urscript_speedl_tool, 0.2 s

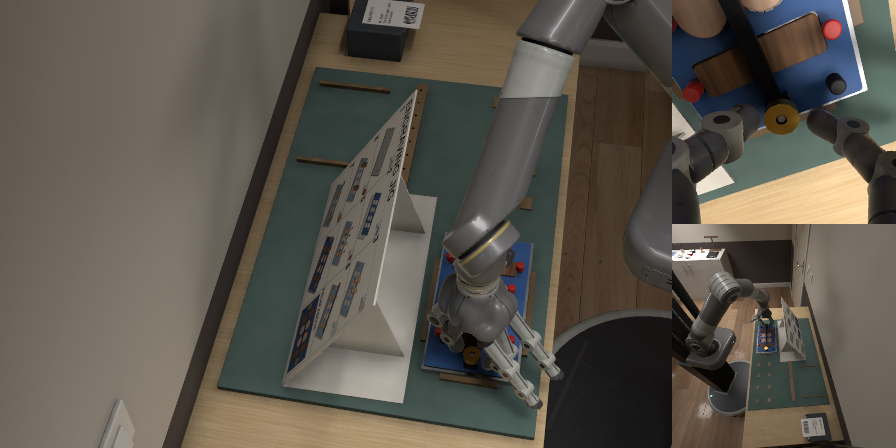R 152 1419 867, 2 100 -2, 80 -3 -60, 35, tips 0 -30 176, 30 125 157, 0 28 178, -30 124 158. Base. Camera 1487, -3 78 62, 100 4 0

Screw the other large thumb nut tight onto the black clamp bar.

speedl(in_tool([0.003, 0.000, -0.001, -0.01, 0.05, -2.00]), a=5)
rq_move(196)
set_thumb([0.000, 0.000, 0.000])
set_index([0.000, 0.003, -0.005])
set_middle([0.000, 0.000, 0.000])
set_ring([0.000, 0.004, -0.005])
set_base([0.000, 0.000, 0.00])
